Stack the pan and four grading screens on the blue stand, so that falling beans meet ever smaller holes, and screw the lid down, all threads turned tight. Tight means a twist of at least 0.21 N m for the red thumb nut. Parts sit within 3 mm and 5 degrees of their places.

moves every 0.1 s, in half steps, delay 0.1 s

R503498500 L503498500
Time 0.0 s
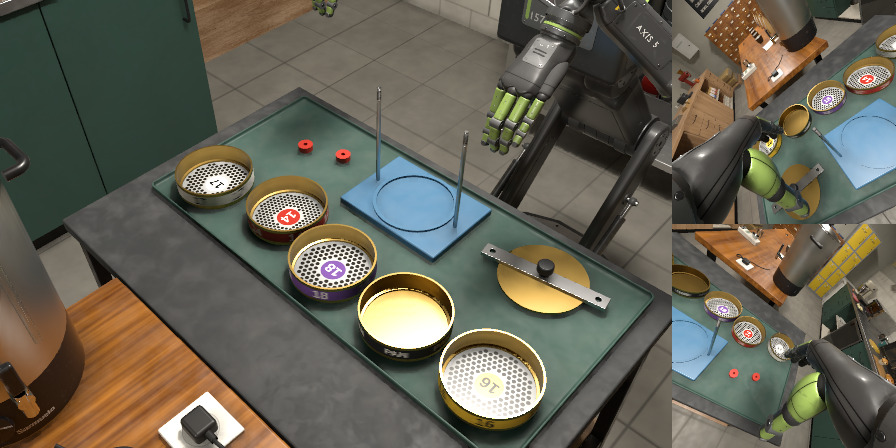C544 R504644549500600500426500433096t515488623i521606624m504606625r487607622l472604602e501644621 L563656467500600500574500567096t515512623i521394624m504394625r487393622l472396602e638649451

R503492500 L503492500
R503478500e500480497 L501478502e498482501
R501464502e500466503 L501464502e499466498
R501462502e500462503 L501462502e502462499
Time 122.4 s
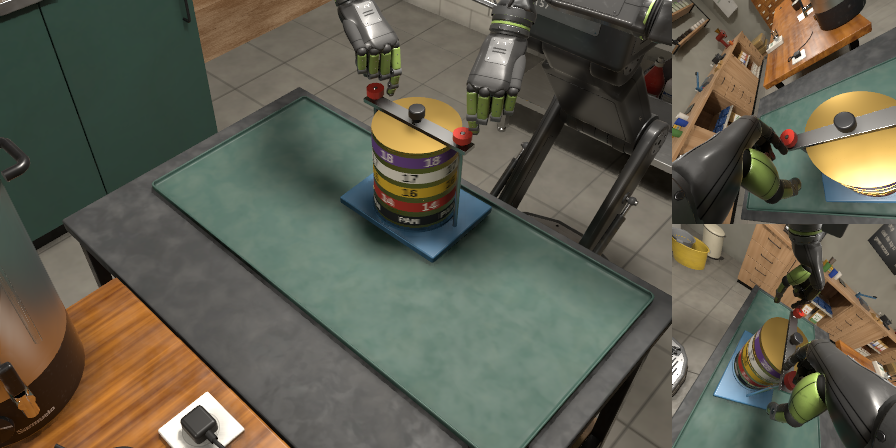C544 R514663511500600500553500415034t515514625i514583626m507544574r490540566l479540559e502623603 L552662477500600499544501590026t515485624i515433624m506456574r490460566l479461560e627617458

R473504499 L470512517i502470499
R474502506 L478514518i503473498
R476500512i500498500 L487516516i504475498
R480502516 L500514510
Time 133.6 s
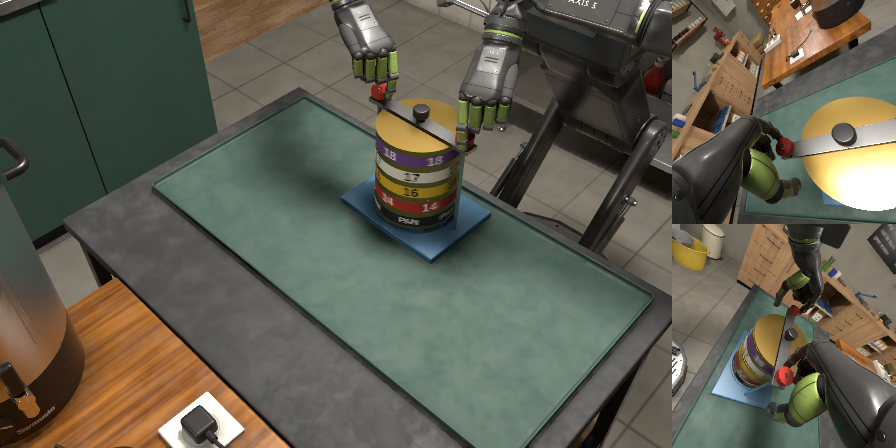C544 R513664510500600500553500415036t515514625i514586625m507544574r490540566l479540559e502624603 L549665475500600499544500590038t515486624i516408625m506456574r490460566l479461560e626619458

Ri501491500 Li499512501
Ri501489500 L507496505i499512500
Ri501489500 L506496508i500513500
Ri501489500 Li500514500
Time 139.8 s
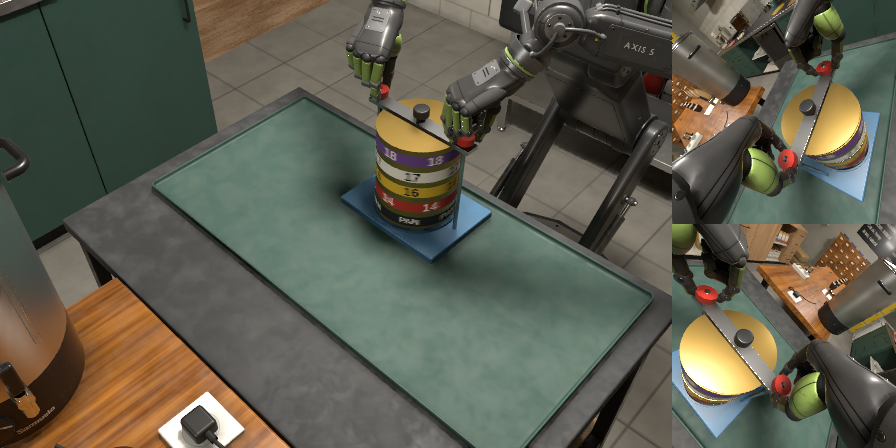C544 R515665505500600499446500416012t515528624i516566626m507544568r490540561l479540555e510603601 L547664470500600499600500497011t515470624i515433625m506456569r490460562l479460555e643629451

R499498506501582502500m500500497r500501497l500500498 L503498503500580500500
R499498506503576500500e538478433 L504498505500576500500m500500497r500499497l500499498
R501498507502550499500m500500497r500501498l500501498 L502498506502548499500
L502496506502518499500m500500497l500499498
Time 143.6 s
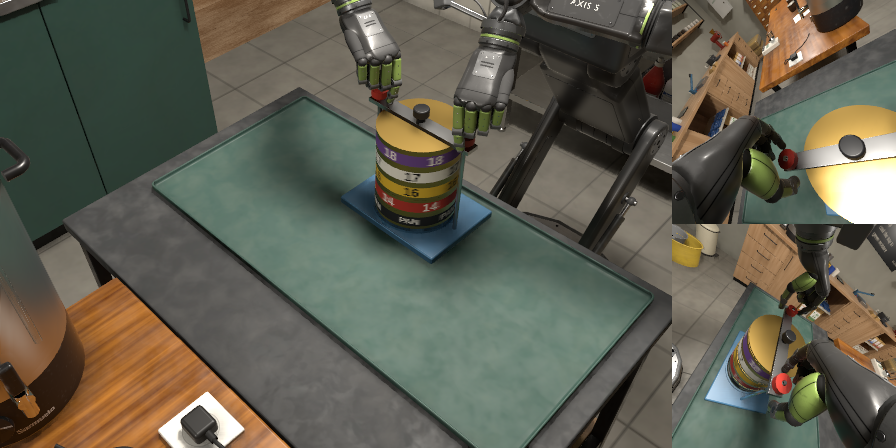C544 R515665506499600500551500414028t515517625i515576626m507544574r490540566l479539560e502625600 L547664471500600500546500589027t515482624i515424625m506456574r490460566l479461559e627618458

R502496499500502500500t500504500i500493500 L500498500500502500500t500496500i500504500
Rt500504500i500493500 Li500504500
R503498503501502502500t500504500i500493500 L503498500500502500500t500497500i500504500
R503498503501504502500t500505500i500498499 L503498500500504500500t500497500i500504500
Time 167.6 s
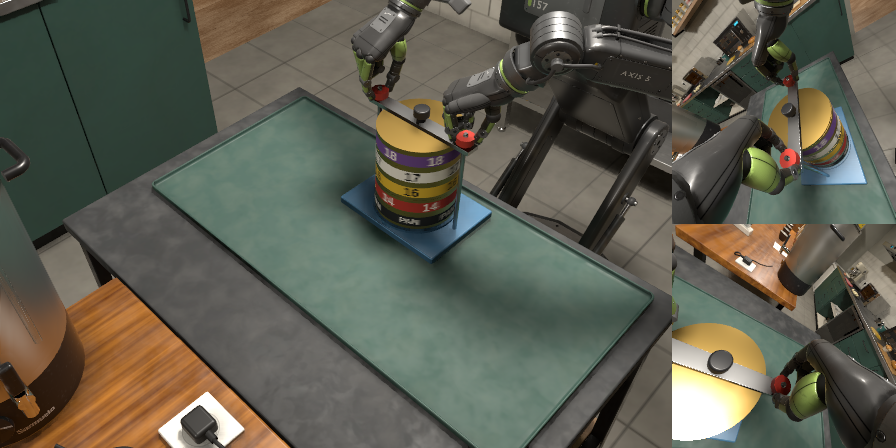C544 R515665505500600500415500448012t512529624i515565625m506545563r490543556l478541551e511606591 L546664470499600500590501457011t523470624i515433625m506455563r490457556l478459551e641632451

R502498506500542500500
R502498506500522500500
hold
hold
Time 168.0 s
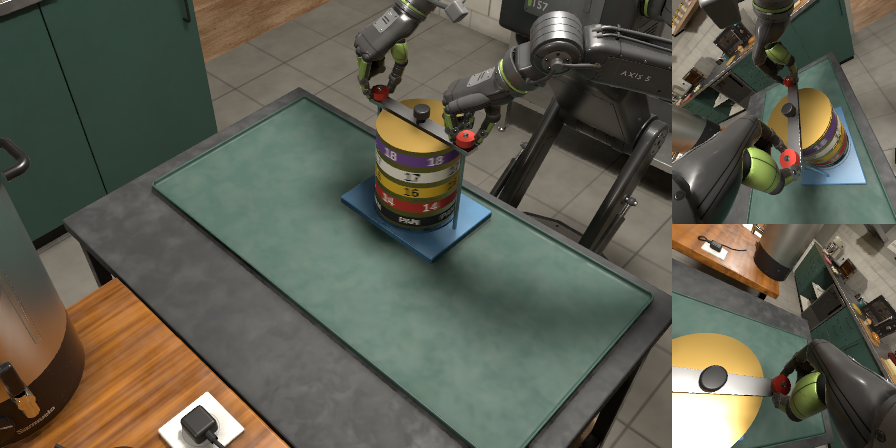C544 R515665505500600500405500468012t513529624i515566625m506545563r490543556l478541551e513605586 L546664470499600501590501457011t523470624i515433625m506455563r490457556l478459551e641632451

R501498504500492500500t507523492i504478492 L501496504500490500500t494478492i505526490
R501496504500480500500t502507499i501493499 L501496504500476500500t496493498i502508498
R501496504499452498500t500499500i500501500 L501496504500470500500t500501500i500499500
R501498504499424498500t499497500i499503500e472522561 L499492506500472500500t500503500i499497500
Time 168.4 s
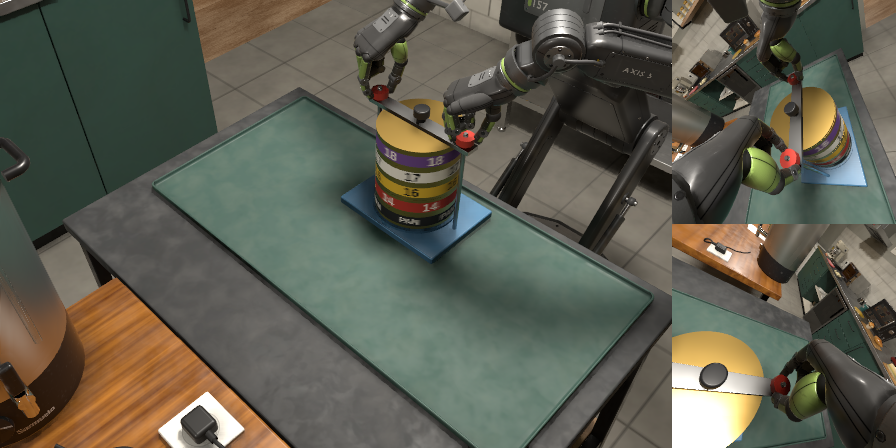C544 R515665505500600500406500465012t514528624i515566625m506545563r490543556l478541551e512605587 L546664470499600500593501463011t523470624i516433626m506455563r490457556l478459551e642632451

R501498504500410500500t499494499i500505499r500500501 L498478504500478500500t500506500i499495500
R501498502500408500500t499488500i501511500m500499505r500499502l501498503 L501464502499486498500t497519499i500483499m500501505r500502504l501502503
R503500500499410498500t500490500i501511500m500498507r500498506l500498505 L517452489499486498500t494518500i500487500m500502507r500501504l501502505
R500498500499412498500t501495500i500505500m500498508r500499504l500499504 L532444476500482500500t494512500m500502508r500502507l500501504e528468503
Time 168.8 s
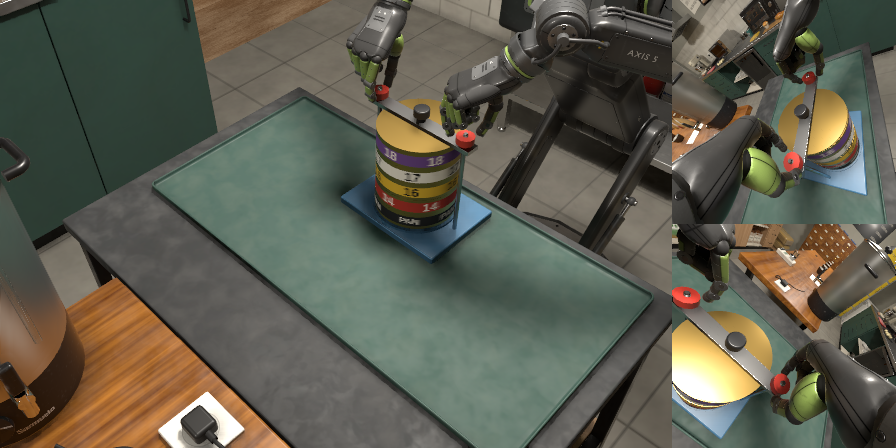C544 R515665506500600501446501416022t514522624i515573625m506545564r490542557l478541551e506611600 L546660470499600500598501482023t522478624i515425626m506455564r490458557l478459551e643628452

R501496502497412500500t501500500i500499500m500500506r500497504l500499502 L552448463498480501500t496503500m500500506l500500502
R503496500497412500500m500500504r500498503l500500502 L567458456500480500500m500500504r500501505l500500502
R503500500500410500500r500498503e488562476 L568466457500480500500t499499500r500500502
R502500499500412500500m500500502r500500502l501500502 L559470462500482500500r500500502l500500502
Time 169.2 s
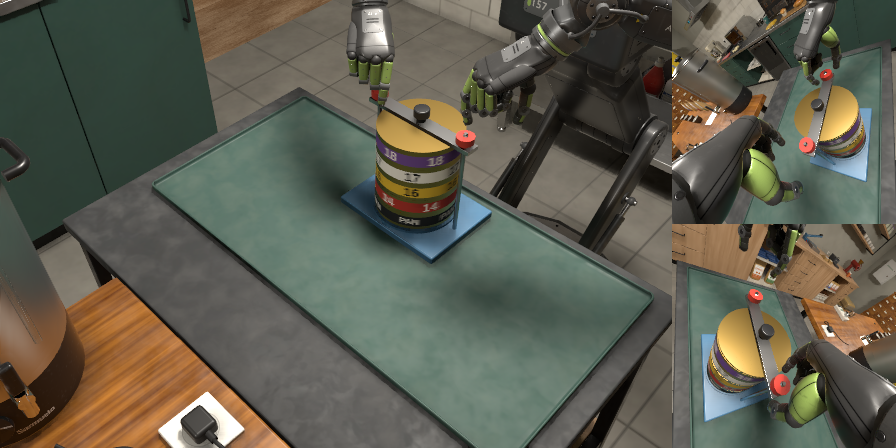C544 R515664506500600500500500400029t514517624i515578625m506543572r490540562l478539555e502622604 L554651464499600499600501495038t516490624i515417626m506457572r490460563l478460556e653624452

R501498502500438500500r500500502l501500502 L541478471500488500500m500500501
R498496504498474501500r500501501 L525486483500494500500l500500502
Rr500501501l500500502 L512492496
Rr500501501 Ll501500501
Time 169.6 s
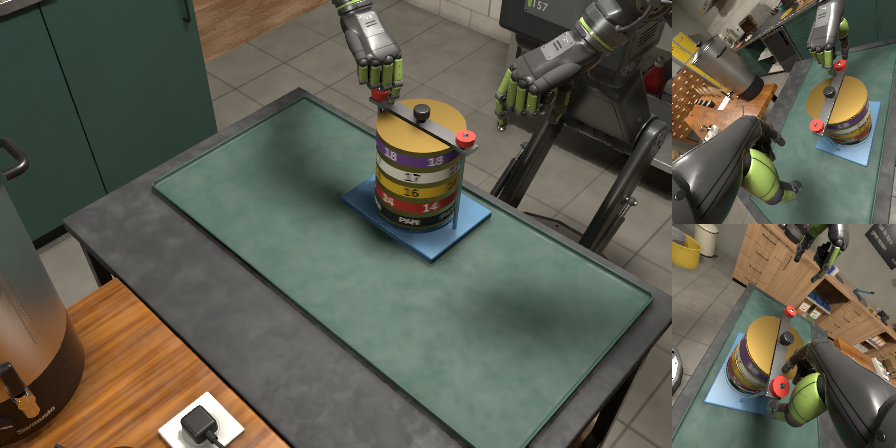C544 R515664505500600500550500414028t515517624i515577625m506543574r490539565l479539558e502629599 L565646456498600500600502506037t515489624i515417626m506457574r490460566l478461558e661624452

R500496503500500500500 Ll501500501
hold
R501498502
L501498502
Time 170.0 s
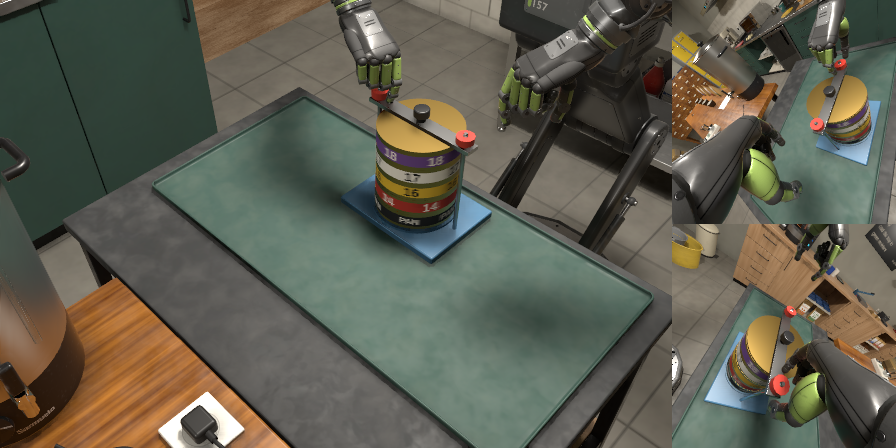C544 R514664505500600500550500414028t515517624i515577625m506543574r490540566l478539559e502629599 L566645456499600500600501506038t515489624i515417626m506457574r490460566l479461559e661624452

Rt501504500i500495500
hold
R503498503t500504500i500495500
Rt500503500i500495500
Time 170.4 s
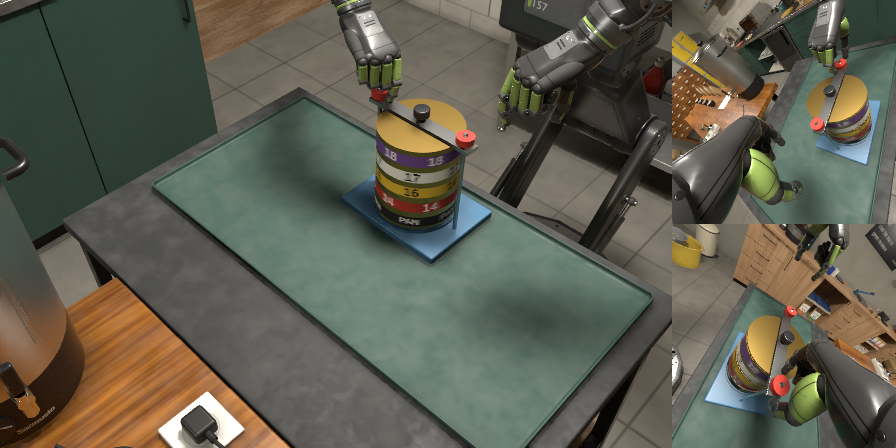C544 R515664505500600500550500414024t515520624i515573625m506543574r490540566l478539559e502629599 L566645456499600500600501506038t515489624i515417626m506457574r490460566l479461560e661624452

Rt500503500i500495500
Rt500503500i500495500
Rt500503500i500495500
R501498504t500503500i500495500
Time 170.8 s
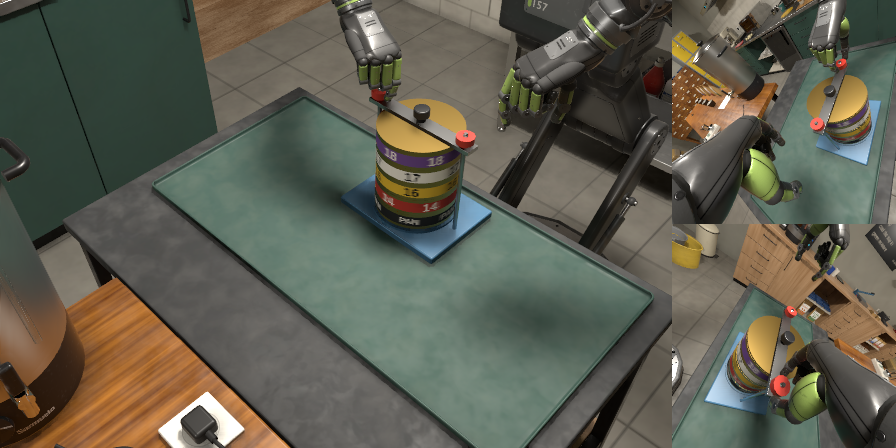C544 R515664505500600500550500414018t515523624i515568625m506543574r490540566l478539559e502629599 L566645456499600500600501506038t515489624i515417626m506457574r490460566l479461560e661624452

Rt500503501i499500500
R501498504500508500500t500501500i500496499
R500498503500534500500t501514497i503483495m500500498r500500498l501500498
R500500503500558500500t502526491i505472489m500500497r500500497
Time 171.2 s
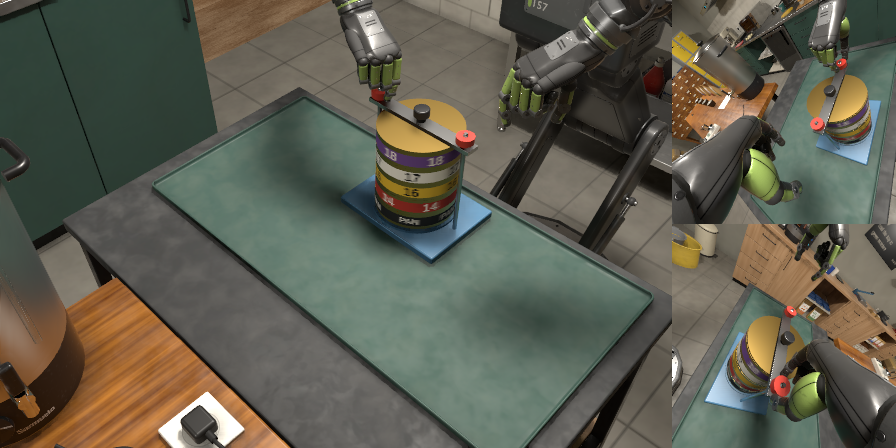C544 R515664506500600500549500413015t515525625i515567626m506543574r490540566l478539559e502629599 L566645456499600500600501506038t515489624i515417626m506457574r490460566l479461560e661624452

R500500503500566500500t504531487i506467485m500500497l501500497e503466526
R501498504500568500500t505530488m500500497r500500497
R500498503500570500500t509531488i504468485m500500497r500500497l501500498
R495498504498570501500t513531488m500500497l500500498
